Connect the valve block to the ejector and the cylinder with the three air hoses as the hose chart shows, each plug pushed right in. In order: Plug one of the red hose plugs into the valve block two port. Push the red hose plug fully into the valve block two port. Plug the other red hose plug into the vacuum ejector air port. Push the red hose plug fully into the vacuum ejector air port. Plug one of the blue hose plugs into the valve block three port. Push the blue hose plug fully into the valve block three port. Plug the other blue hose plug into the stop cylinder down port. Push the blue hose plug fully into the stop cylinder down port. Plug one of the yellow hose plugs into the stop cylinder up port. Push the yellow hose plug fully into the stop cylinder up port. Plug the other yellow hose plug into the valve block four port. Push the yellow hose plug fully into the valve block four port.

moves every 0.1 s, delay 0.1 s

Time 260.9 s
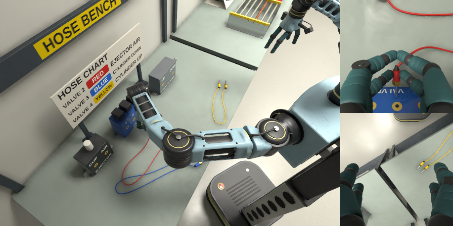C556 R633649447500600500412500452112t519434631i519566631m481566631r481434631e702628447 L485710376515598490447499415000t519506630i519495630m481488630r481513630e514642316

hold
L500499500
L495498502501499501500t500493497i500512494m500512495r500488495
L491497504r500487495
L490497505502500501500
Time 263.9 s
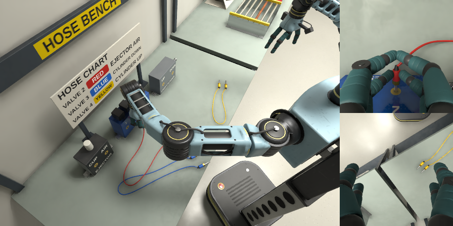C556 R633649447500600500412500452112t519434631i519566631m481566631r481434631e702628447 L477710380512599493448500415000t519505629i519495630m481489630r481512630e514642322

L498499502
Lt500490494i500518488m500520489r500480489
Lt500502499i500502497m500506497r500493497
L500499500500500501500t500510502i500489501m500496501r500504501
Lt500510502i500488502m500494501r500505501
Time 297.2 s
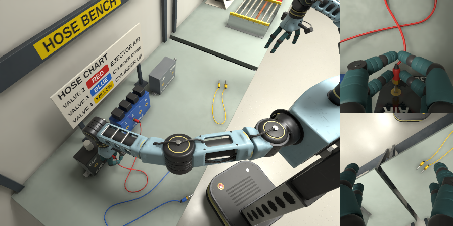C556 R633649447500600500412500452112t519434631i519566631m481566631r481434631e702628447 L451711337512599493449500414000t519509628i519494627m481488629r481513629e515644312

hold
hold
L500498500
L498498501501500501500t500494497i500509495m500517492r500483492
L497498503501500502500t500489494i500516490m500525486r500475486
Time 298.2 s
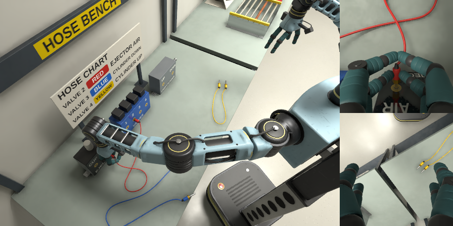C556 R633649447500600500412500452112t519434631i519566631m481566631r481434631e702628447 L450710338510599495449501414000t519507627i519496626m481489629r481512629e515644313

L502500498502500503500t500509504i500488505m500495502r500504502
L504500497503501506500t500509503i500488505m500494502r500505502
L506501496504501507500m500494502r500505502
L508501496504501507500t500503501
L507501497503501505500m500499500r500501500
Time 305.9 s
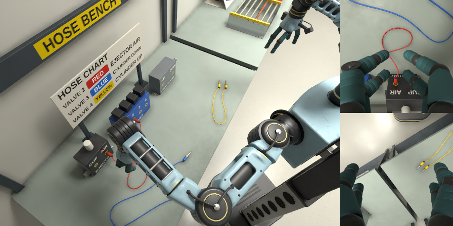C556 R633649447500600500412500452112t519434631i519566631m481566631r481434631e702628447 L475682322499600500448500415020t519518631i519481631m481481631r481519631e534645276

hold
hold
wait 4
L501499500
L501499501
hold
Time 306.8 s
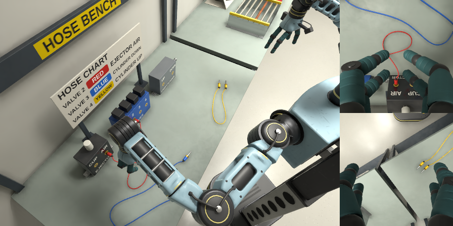C556 R633649447500600500412500452112t519434631i519566631m481566631r481434631e702628447 L476681322500600500448500415020t519518631i519481631m481481631r481519631e534645276

hold
hold
B500499500
B504492503
B510480508
B517466513
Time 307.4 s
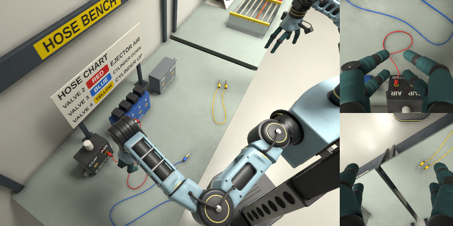C556 R633649448500600500413500452112t519434631i519566631m481566631r481434631e703628450 L477682322500600501448501415021t519518631i519481631m481481631r481519631e537645278

B523455516
B526450518
B525450518
B522455516
B518465513
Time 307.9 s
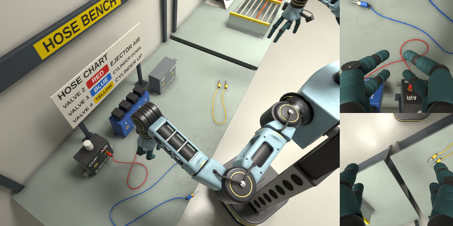C556 R643650472500600499415500447112t519434631i519566631m481566631r481434631e711628477 L494681336500600500453500412021t519518631i519481631m481481631r481519631e556645294

B511479508
hold
hold
hold
hold
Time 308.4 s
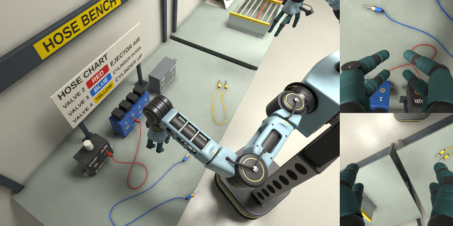C556 R644649477500600500417500445112t519434631i519566631m481566631r481434631e712628482 L498681339500600500455500411021t519518631i519481631m481481631r481519631e560645298

hold
hold
hold
hold
hold
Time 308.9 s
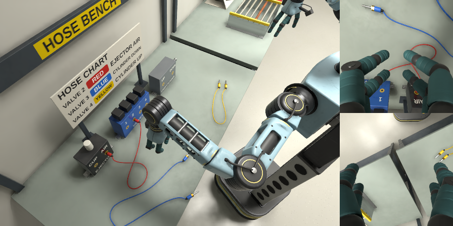C556 R644649478500600499417500445112t519434631i519566631m481566631r481434631e712628482 L498681339500600500455500411021t519518631i519481631m481481631r481519631e560645298

hold
hold
hold
L504503492500505500500t500510500i500491500m500491500r500509500
L506507483500511500500t500520500i500480500m500481500r500519500
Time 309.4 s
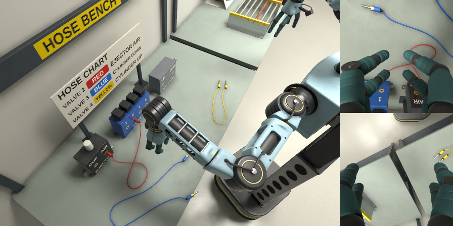C556 R644649478500600500417500445112t519434631i519566631m481566631r481434631e712628482 L498681339500600500455500411021t519519631i519481631m481481631r481519631e560645298

L509511473499519500500i500482500m500482500e518495486
L510512467499526499500e521495485
L510512463498534498500e520497487
L510511462497540498500
L509510462496543498500
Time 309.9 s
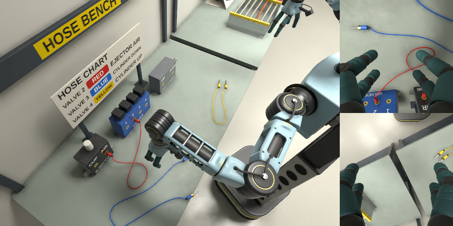C556 R644649477500600500417500445112t519434631i519566631m481566631r481434631e712628482 L501687326501600499426500433059t519538631i519463631m481463631r481537631e569644292

L509509463496544498500
L509509465496544498500e518500491
L508509466496545499500e519501491
L508509466495545500500e520500491
L508509466495545501500e522499491
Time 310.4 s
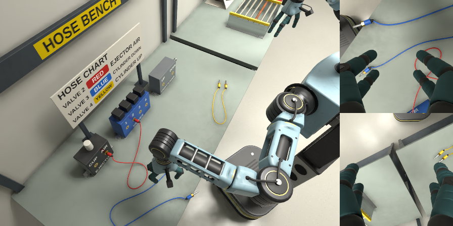C556 R644649477500600500417500445112t519434631i519566631m481566631r481434631e712628482 L504691310501600492400500494059t519538631i519462631m481463631r481537631e577644288

L508509467495544501500e524498491
L509509469496544502500e524501492
L509511471496542502500e526500492
L508513475497539503500e523504494
L506520481497532502500
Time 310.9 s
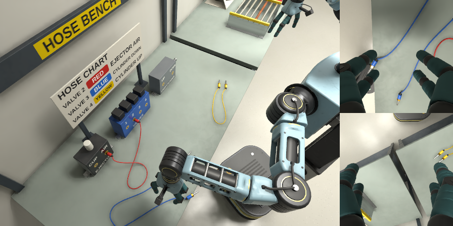C556 R644649477500600500417500445112t519434631i519566631m481566631r481434631e712628482 L507696296492599488418500558059t519538631i519462631m481463631r481537631e587644284

L504526487498525502500
L503526493499517501500
L502520497500510501500
L502511499
hold
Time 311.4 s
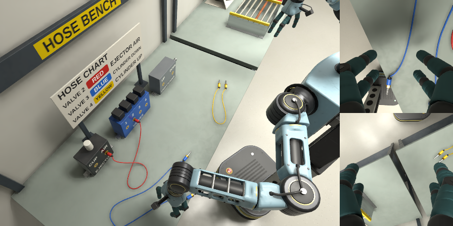C556 R644649477500600500417500445112t519434631i519566631m481566631r481434631e712628482 L508706292486599490440500580059t519538631i519462631m481463631r481537631e591646283

hold
L501499500500500500500
hold
L501498500t500494500i500506500m500506500r500494500
L501489499t500488500i500512500m500512500r500488500
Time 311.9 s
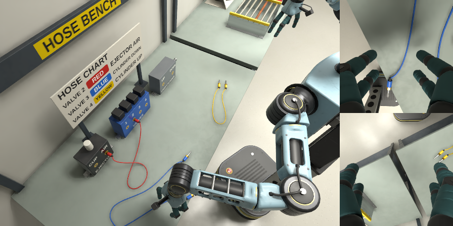C556 R644649477500600500417500445112t519434631i519566631m481566631r481434631e712628482 L508707292486599490441500580058t519537631i519463631m481463631r481537631e591646283

L502478499t500488500i500512500m500512500r500488500e500498500
L502462500t500488500i500512500m500512500r500488500e499495500
L502453501t500497500i500502500m500502500r500498500
L502450501t500491498i500513497m500513497r500487497
L501453501t500495500i500505500m500505500r500495500
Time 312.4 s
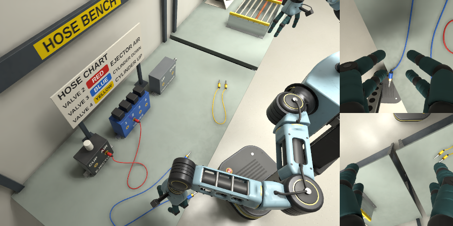C556 R644649477500600500417500445112t519434631i519566631m481566631r481434631e712628482 L508691292486598490440500580030t519523631i519477631m481477631r481523631e591642283

L501464500
L501475500t500494499i500509498m500508498r500491498
L501486500t500484493i500524490m500523490r500476490e496498501
Lt500501500i500499500m500499500r500501500e498501500
Re499501500 Lm500493503r500508503
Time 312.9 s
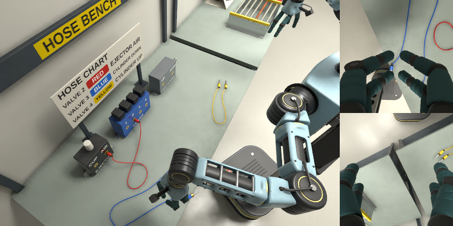C556 R644649477500600500417500445112t519434631i519566631m481566631r481434631e712628482 L508681292486599490440500580000t519509627i519494626m481493627r481506627e590640283

Li500487505e500501500
hold
hold
Lr500501500
B500499501
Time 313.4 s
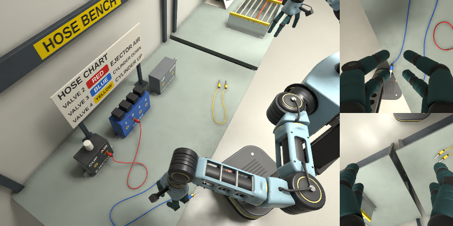C556 R644649477500600500417500445112t519434631i519566631m481566631r481434631e712628482 L508681292486599490440500580020t519518631i519482631m481482631r481518631e590640283

B504491508
B510478520
L503497502 B514467530
B514467530
B510476521
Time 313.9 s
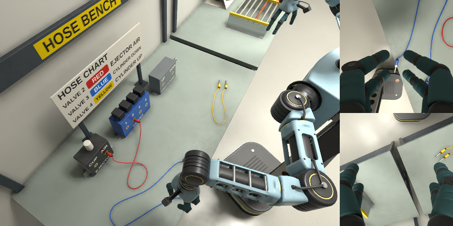C556 R644649487500600499421500439112t519434631i519566631m481566631r481434631e711628496 L521680292487598489435500576020t519518631i519482631m481482631r481519631e603640289

hold
hold
hold
hold
hold
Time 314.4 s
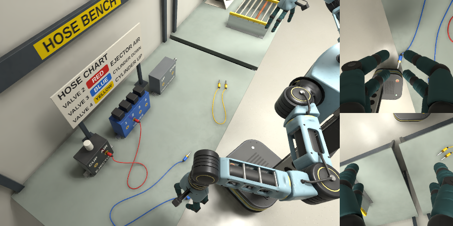C556 R642649487501600500422501438112t519434631i519566631m481566631r481434631e710628499 L523682290487599489434500575020t519518631i519482631m481482631r481519631e606640290

L504496505499500500500
hold
hold
hold
hold
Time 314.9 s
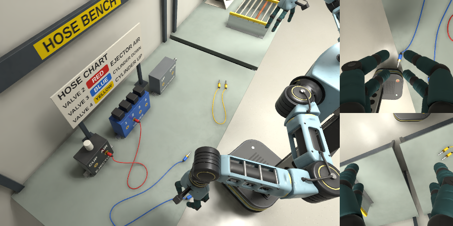C556 R642649488500600500422500438112t519434631i519566631m481566631r481434631e710628499 L523681291488599488434500575020t519518631i519482631m481482631r481519631e605640290

hold
hold
L502508502500501500500t500510500i500490500m500490500r500509500
L502519504500502500500t500520500i500480500m500480500r500519500
L502533508500504500500r500518500
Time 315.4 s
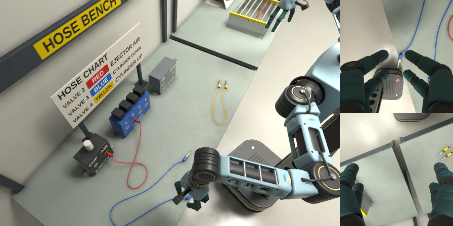C556 R643649488500600500422500438112t519434631i519566631m481566631r481434631e710628499 L523684292488599488434501576037t519527631i519474632m481474632r481526631e606640290

Re499500500 L502542511500506501500e505512499
L503551513500508501500e504515500
L503555513500509501500t500501500e504515500
L503551510501507500500e500514501
L502543507501505500500
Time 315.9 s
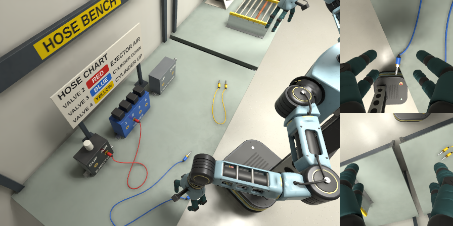C556 R643649488500600500422500438112t519434631i519566631m481566631r481434631e710628499 L524706297486598490443501582060t519538631i519462631m481462631r481537631e607646290

L502531503
L502522501
L502511500
hold
hold
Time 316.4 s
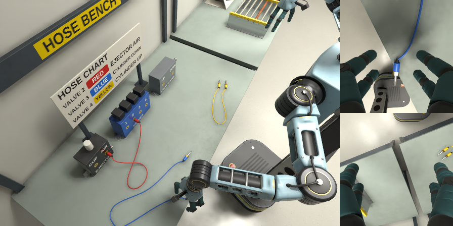C556 R643649488500600500422500438112t519434631i519566631m481566631r481434631e710628499 L524715298486599491445500583060t519538631i519462631m481462631r481538631e606648290

hold
L501504500500504501500t500494500i500506500m500506500r500494500
L501510501500508501500t500488500i500512500m500512500r500488500
L501515501t500488500i500512500m500512500r500488500
L501515500500504500500t500488500i500512500m500512500r500488500
L501513500t500497500i500503500m500503500r500498500e495497500
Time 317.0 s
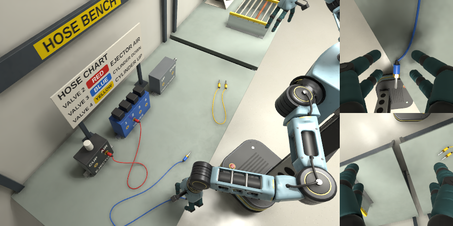C556 R643649488500600500422500438112t519434631i519566631m481566631r481434631e710627499 L524719298485598491450500587039t519527631i519472631m481472631r481528631e606649290

L500511500t500496499i500508498m500508498r500492498e494495500
L501509500t500495500i500505500m500505500r500495500e496496500
L501507500t500495500i500505500m500505500e498498500
L502504500t500499500i500500501m500500501r500500501
L502503499t500497499i500505499m500506499r500495499
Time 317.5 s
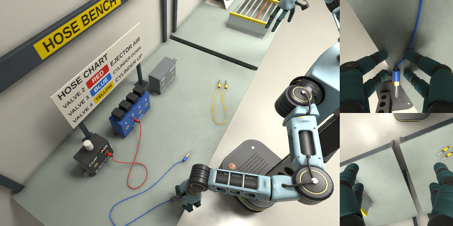C556 R643649488500600500422500438112t519434631i519566631m481566631r481434631e710628499 L524723298485598492451500587023t519519631i519480631m481480631r481520631e604647290

Lt500495498i500510497m500510497r500490497
Lt500492498i500513496m500513496r500487497
Lt500493498i500511496m500511496r500488496
Lt500495499i500508498m500508497r500491498
Lt500497499m500508497
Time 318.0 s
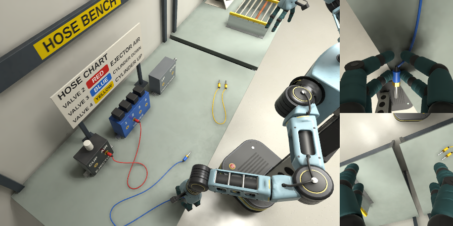C556 R643649488500600500422500438112t519434631i519566631m481566631r481434631e710628499 L524724298485599492451499587003t519512628i519492627m481488629r481513629e604647290

Lt500498500r500491498
Lm500508497
Lr500491497
hold
hold
hold
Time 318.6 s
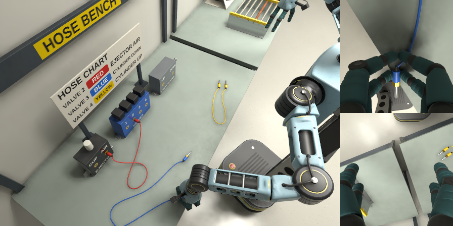C556 R643649488500600500422500438112t519434631i519566631m481566631r481434631e710628499 L524724298485599492451499587000t519510628i519495627m481488629r481513629e604647290

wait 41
L502500499
L502499499
L501498499
L501496499
L501492500
L501487500
L501483500
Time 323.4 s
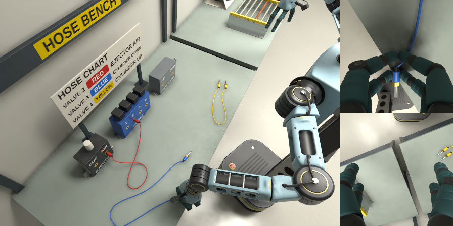C556 R643649488500600500422500438112t519434631i519566631m481566631r481434631e710628499 L524722298485599492451500587000t519510628i519495627m481487629r481513629e605646290

L502478500
L502477500
L501482500
hold
hold
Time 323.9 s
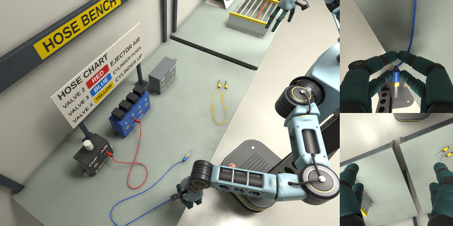C556 R643649488500600500422500438112t519434631i519566631m481566631r481434631e710628499 L524714298485598492451500587000t519510628i519495627m481487629r481513629e606643290

hold
hold
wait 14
L502491500500496501500e502503500
L501483500500492500500
L500473503500486500500
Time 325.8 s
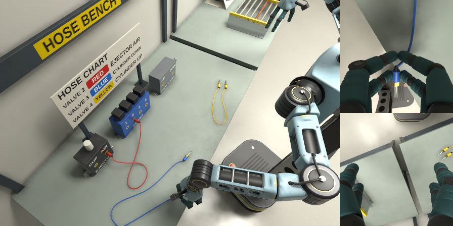C556 R643649488500600500422500438112t519434631i519566631m481566631r481434631e710628499 L524712298485598491449500586000t519510628i519495627m481487629r481513629e607644290

L498471509500480500500
L493477523500474500500
L488488535500471500500e471498504
L485496545500469499500e463502508
L484500548500468499500e458503511
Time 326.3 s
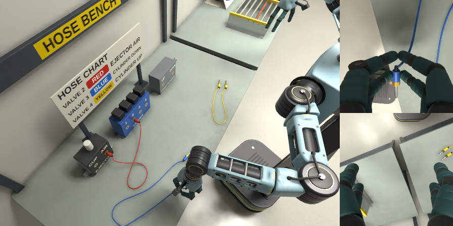C556 R643649488500600500422500438112t519434631i519566631m481566631r481434631e710628499 L521703307489598487423500564000t519510628i519495627m481487629r481513629e598642291

L484501549501467500500e456501514
L485501550501468500500e457502517
L486501551501468500500e457504520
L486500551501468500500
L486501551501468500500
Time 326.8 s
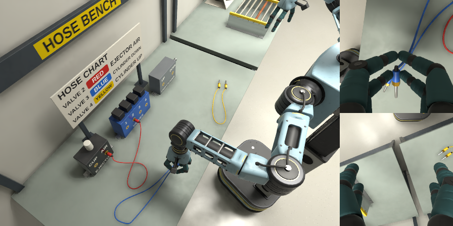C556 R643649488500600500422500438112t519434631i519566631m481566631r481434631e710628499 L514704329497599484402500519000t519510628i519495627m481487629r481512629e579643299

L485501552501468501500
L485501553501468501500
L485501552500467501500
L485501552500467501500
L485501552501468501500
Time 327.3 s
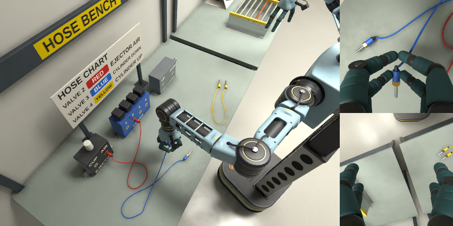C556 R643649488500600500422500438112t519434631i519566631m481566631r481434631e710628499 L507705352505599485405500470000t519510628i519495627m481487629r481512629e562642314

L485501553501468501500
L484501553501468501500
L483502551501469501500
L481504548501472501500
L479508540501477501500
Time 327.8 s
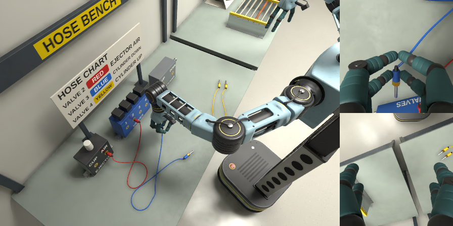C556 R643649488500600500422500438112t519434631i519566631m481566631r481434631e710628499 L499706375511599489430500428000t519510628i519495627m481487629r481512629e550643333

L478511532501483501500e486503545
L481511520500489502500e491501535
L486508512500493502500
L493504505
hold
